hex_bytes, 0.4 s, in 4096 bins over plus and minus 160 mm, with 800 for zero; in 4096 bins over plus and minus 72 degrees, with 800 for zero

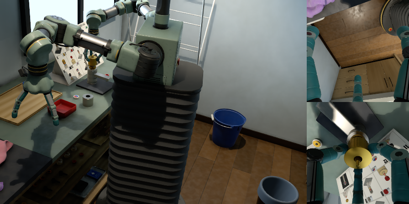R -266 813 1856, 0 100 0, -98 0 19, 43, tips 0 -28 146, 25 15 146, -26 16 146. L -312 648 986, 0 100 0, 15 0 99, 142, tips 0 82 147, 71 -41 147, -71 -41 147. Base. Camera 1786, 6 50 87, 99 -11 0

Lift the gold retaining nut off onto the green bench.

7F77F955A80080281ACCC800800800800800800800800800800800800800800800000800800800800800800800800800800800800
